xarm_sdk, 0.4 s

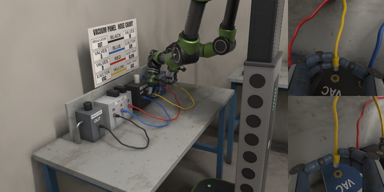R 467 -243 867, 0 44 -90, -4 90 44, 9, tips 0 -14 128, 12 12 130, -12 14 131. L 468 -42 865, 0 -21 -98, 3 98 -21, 10, tips 0 14 129, 12 -14 131, -12 -13 130. Base. Camera -306 1271 1469, 51 -78 -37, -85 -53 -6
right.set_servo_cartesian([466.9, -242.8, 867.1, 154.1, 1.2, -178.2])
right.set_gripper_position(61)
right.move_thumb(0.0, -13.5, 128.1)
right.move_index(11.5, 11.5, 130.2)
right.move_middle(-11.5, 13.5, 130.7)
left.set_servo_cartesian([468.5, -42.1, 865.5, -167.9, 0.4, 178.2])
left.set_gripper_position(70)
left.move_thumb(0.0, 14.1, 128.6)
left.move_index(11.5, -13.6, 130.5)
left.move_middle(-11.5, -13.3, 130.1)
base.move(0.0, 0.0, 0.0)

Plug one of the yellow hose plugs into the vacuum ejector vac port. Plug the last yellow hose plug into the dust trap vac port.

right.set_servo_cartesian([488.3, -242.0, 866.1, 154.3, 3.9, -174.2])
right.set_gripper_position(0)
right.move_thumb(0.0, -9.1, 125.9)
right.move_index(11.5, 7.5, 128.2)
right.move_middle(-11.5, 8.5, 128.6)
left.set_servo_cartesian([490.0, -40.1, 865.3, -167.9, 1.0, 175.7])
left.set_gripper_position(0)
left.move_thumb(0.0, 9.8, 126.7)
left.move_index(11.5, -8.5, 128.5)
left.move_middle(-11.5, -9.6, 129.0)
base.move(-0.1, 0.0, 0.0)
